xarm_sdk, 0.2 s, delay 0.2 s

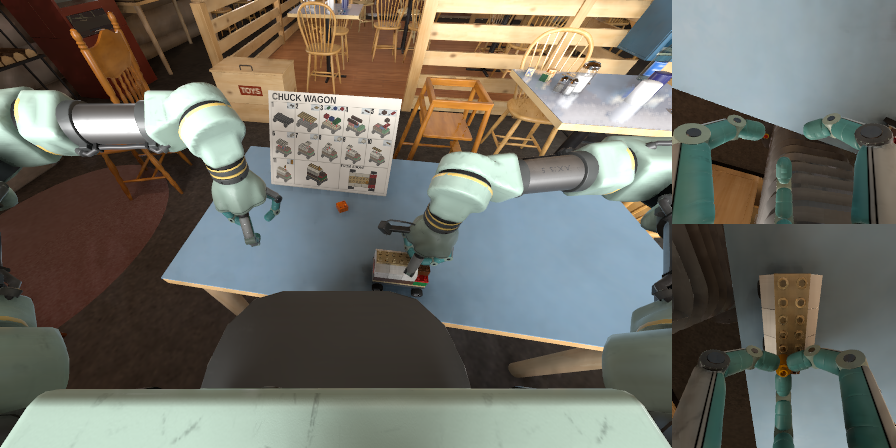R 347 -182 828, 1 0 -100, 79 -61 1, 10, tips 0 -14 131, 12 6 131, -11 6 131. L 398 174 891, 0 0 -100, 70 -72 0, 46, tips 0 31 132, 26 -16 132, -27 -15 133. Base. Head 0 52. Camera 100 0 1283, 62 0 -79, 0 -100 0
right.set_servo_cartesian([347.4, -182.4, 827.9, 179.6, -0.2, 52.3])
right.set_gripper_position(62)
right.move_thumb(0.0, -13.9, 131.0)
right.move_index(11.6, 5.5, 131.0)
right.move_middle(-11.4, 5.8, 131.2)
left.set_servo_cartesian([398.2, 174.2, 890.7, 179.8, 0.2, 44.1])
left.set_gripper_position(275)
left.move_thumb(0.0, 31.3, 132.3)
left.move_index(26.4, -15.7, 132.4)
left.move_middle(-26.9, -15.4, 132.6)
base.move(0.0, 0.0, 0.0)
head.move(0.0, 51.6)

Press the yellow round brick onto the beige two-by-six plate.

right.set_servo_cartesian([347.4, -182.5, 827.7, 179.7, -0.1, 52.3])
right.set_gripper_position(0)
right.move_thumb(0.0, -3.8, 125.1)
right.move_index(-2.2, -2.4, 120.3)
right.move_middle(2.2, -2.0, 121.3)
left.set_servo_cartesian([398.4, 174.0, 890.8, 179.9, 0.1, 44.1])
left.move_index(25.7, -15.0, 132.5)
left.move_middle(-27.1, -15.4, 132.5)
head.move(0.1, 51.6)
